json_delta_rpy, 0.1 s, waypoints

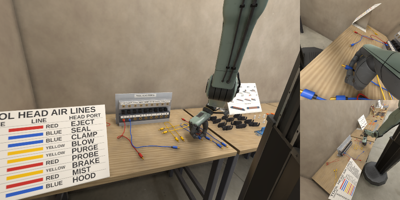R 132 -382 24, -11 11 -99, 73 68 0, 0, tips 22 41 129, 24 68 131, 8 52 79, -13 50 71. Base. Camera 103 386 491, 41 -85 -32, -89 -45 6

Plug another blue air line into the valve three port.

{"arm": {"position": {"x": -0.2, "y": 0.0, "z": 14.8}, "rotation": {"roll": 0.8, "pitch": 0.3, "yaw": -0.1}, "grip": 0.01, "thumb": {"thumb_x": 0.7, "thumb_y": 5.6, "thumb_z": -2.0}, "index": {"index_x": 0.5, "index_y": -5.8, "index_z": -2.7}, "middle": {"middle_x": 0.0, "middle_y": 1.0, "middle_z": -1.9}, "ring": {"ring_x": 0.0, "ring_y": 0.8, "ring_z": -2.1}}, "base": {"forward": 0.1, "left": 0.0, "turn_left": 0.0}}
